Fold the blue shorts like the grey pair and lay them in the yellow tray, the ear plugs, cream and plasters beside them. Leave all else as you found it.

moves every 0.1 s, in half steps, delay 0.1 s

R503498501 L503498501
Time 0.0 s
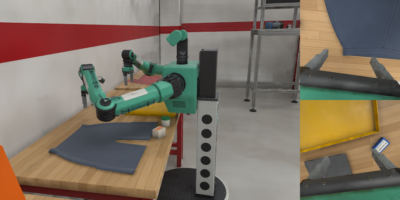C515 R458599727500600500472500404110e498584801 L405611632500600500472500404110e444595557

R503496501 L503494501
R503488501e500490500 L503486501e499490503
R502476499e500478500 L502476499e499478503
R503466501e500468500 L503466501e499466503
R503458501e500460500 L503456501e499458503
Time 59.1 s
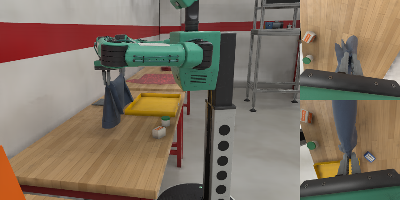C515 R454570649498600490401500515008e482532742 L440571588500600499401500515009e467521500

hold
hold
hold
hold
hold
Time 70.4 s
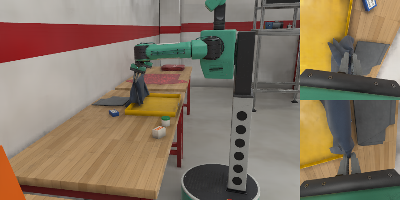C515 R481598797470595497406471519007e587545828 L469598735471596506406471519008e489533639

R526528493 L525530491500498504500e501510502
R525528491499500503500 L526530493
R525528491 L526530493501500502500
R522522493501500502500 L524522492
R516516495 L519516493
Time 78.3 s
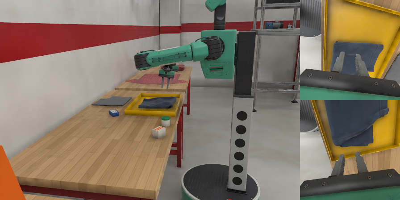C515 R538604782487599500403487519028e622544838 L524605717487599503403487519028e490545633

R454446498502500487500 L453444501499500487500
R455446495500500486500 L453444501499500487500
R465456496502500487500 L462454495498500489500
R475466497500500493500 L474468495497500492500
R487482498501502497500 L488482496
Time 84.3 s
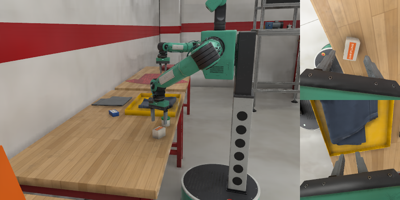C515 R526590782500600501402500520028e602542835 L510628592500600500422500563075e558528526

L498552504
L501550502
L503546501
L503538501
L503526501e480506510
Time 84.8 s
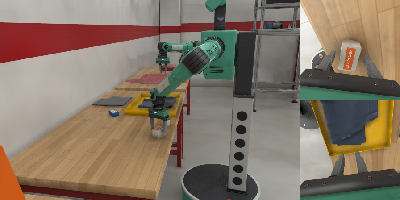C515 R526590782500600501402500520028e602542835 L509643593500600500421500562075e549534529

L501514502
hold
hold
hold
L503496501500500500496
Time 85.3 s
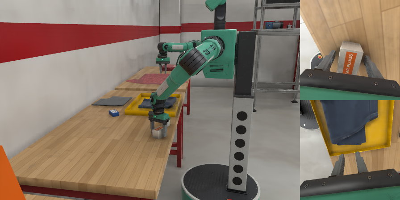C515 R526590782500600501402500520028e602541835 L509647593500600500421500562075e547534530

hold
L502498499500500500496
hold
L503498501500500500496
L503498501
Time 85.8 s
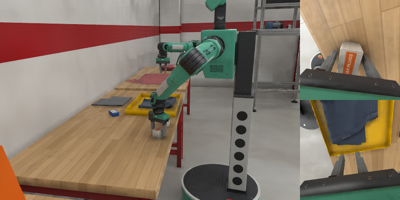C515 R526590782500600501402500520028e602541835 L509646593500600500421500562063e547534530

L503498501500500500496
hold
L503498501500500500496
hold
L500500500500500500496
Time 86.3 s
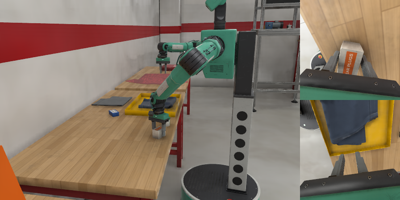C515 R526590782500600501402500520028e602541835 L509646593500600500421500562055e547534530

hold
L503498501501500502496
hold
L503498501500500500496
hold
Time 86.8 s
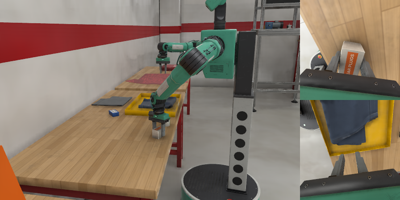C515 R526590782500600501402500520028e602541835 L509646593500600500421500562045e547534530

L500498500500500500496
hold
L502498499500500500496
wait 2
Re496510500 L501480502e511504495
L499460503
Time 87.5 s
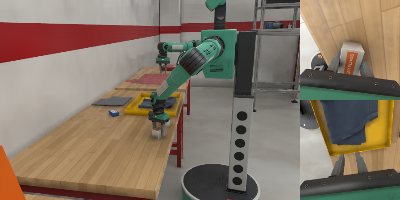C515 R526590782500600501402500520028e602541835 L509646593500600500421500562044e547534530

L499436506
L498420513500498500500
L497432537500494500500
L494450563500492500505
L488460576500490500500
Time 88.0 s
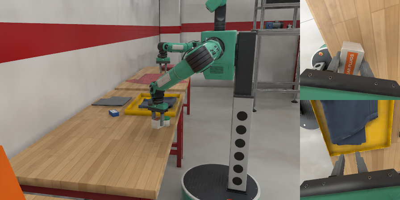C515 R526590782500600501402500520028e602542835 L509632595500600500421500561044e552532528

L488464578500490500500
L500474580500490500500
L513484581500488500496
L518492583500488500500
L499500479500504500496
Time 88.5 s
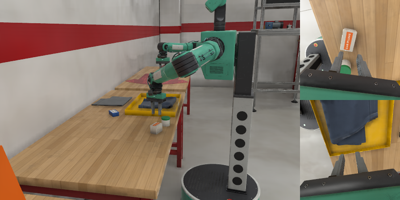C515 R526590782500600501402500520028e602542835 L507623618500600500414500552035e538538535

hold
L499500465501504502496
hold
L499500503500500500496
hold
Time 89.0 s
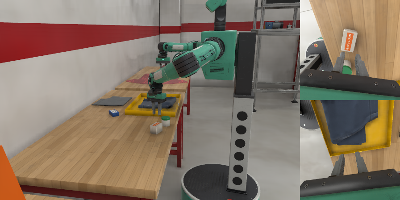C515 R526590782500600501402500520028e602542835 L507623615499600500416500554027e540537534

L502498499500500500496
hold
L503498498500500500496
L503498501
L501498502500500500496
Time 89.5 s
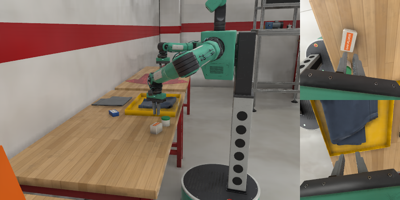C515 R526590782500600501402500520028e602542835 L507623615500600500416500554015e540537534

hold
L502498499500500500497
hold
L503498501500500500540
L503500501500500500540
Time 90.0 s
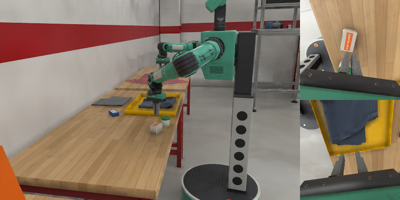C515 R526590782500600501402500520028e602542835 L507623615500600500416500554006e540537534

L503500501500500500540
L502498499500500500537
hold
hold
hold
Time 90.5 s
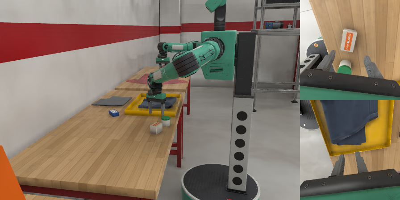C515 R526590782500600501402500520028e602542835 L507623615500600500416500554075e540537534

hold
L502500499
L500506493
L499514487
L496522479
L497528476
L498532482
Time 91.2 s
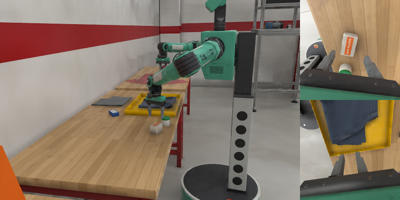C515 R526590782500600501402500520028e602542835 L506626613500600500416500554075e541537533

L500536488
L500538496
L499538498
L503538501
L504538500
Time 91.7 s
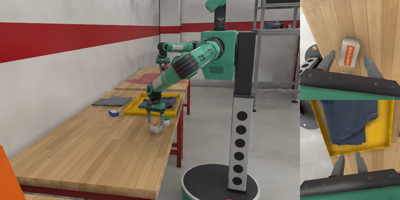C515 R526590782500600501402500520028e602542835 L505637610500600500416500554075e540540534

L504538502
L502536503
L503530501
L503520501
hold
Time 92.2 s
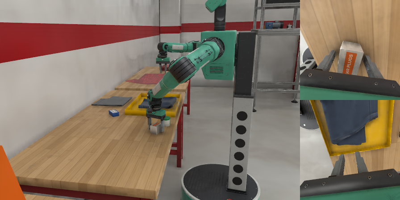C515 R526590782500600501402500520028e602542835 L506647610500600500416500554075e537544536

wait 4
L502498499
hold
hold
L502498499502502499460
L502500499502502499460
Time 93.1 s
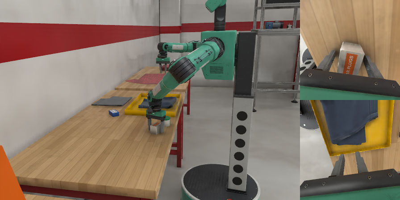C515 R526590782500600501402500520028e602542835 L506648610500600500416500554075e536544537

L502500499500500500460
L503498501500500500490
L503498501500500500490
L500498500500500500490
hold
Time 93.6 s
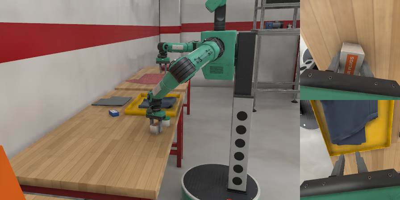C515 R526590782500600501402500520028e602542835 L506648610501600501416500554043e537544536

hold
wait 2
L500488500
L500478500499500503500
L500472500
L499474498
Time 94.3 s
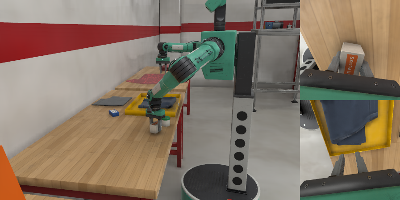C515 R526590782500600501402500520028e602542835 L505646610501600500416500554043e537543536

L499474498
L500476500
L500484500498500501500
hold
hold
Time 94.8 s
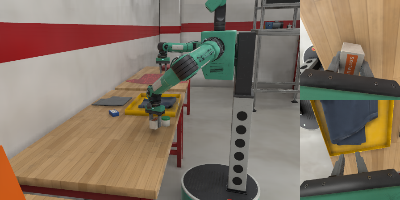C515 R526590782500600501402500520028e602542835 L505640610500600500416500554043e539541535

hold
L498490513500498500500
L496478528500496500500
L496466543500494500500e471502518
L495460553502492499500
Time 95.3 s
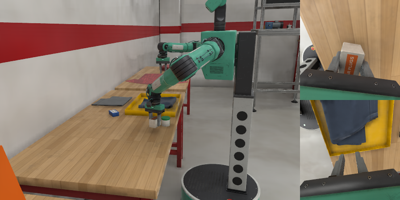C515 R526590782500600501402500520028e602542835 L504639611499600500415500553043e537542536

L497466563502492499500
L503478569500490500500
L506484574500490500500
L507488576500492500500
L507488576500492500500
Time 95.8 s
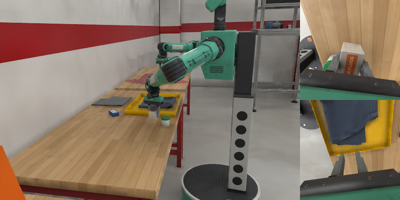C515 R526590782500600501402500520028e602542835 L504631630500600500411500546043e526546544

L508488573500490500500e447520554
L516490570500490500500
L524494570500492500500
L529496569502492499500
L532498570500490500500
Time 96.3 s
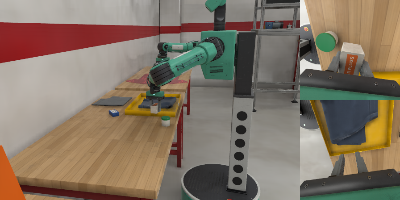C515 R526590782500600501402500520028e602542835 L507629649500600500408500538043e513553559

L534498566500490500500
L535500563501492502500
L534500562501492502500e468524567
L532502563502492499500e471522570
L530502564502492499500
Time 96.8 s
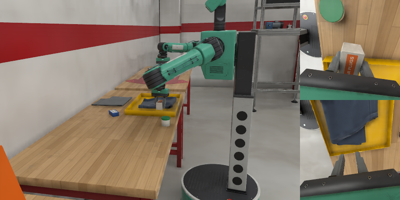C515 R526590782500600501402500520028e602542835 L516629668500600500405500530043e504561576

L532504563500492500500
L529510562500492500500
L522514562500494500500
L520518566500494500500
L517522562
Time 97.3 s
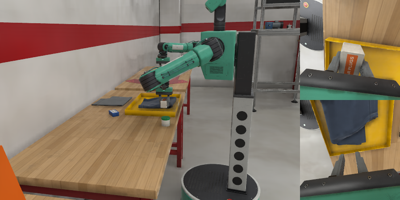C515 R526590782500600501402500520028e602542835 L523631683500600500403500523043e499569596

L514536545
L511550526503498501500
L510548513
L506536506
L504520500
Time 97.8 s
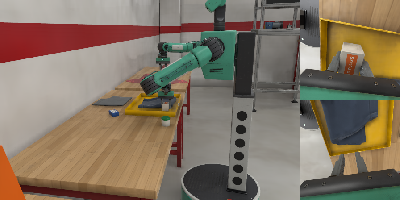C515 R526590782500600500402500520028e602542835 L526642696500600500402500520043e500577608

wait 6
L501498497
hold
hold
hold
L501502497
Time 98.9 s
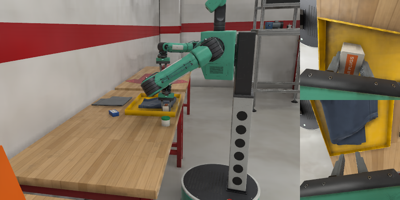C515 R526590782500600500402500520028e602542835 L527645696500600500402500520043e501578608

L501506497
L502508496498500501500
L502508496
L503508498
L505510497
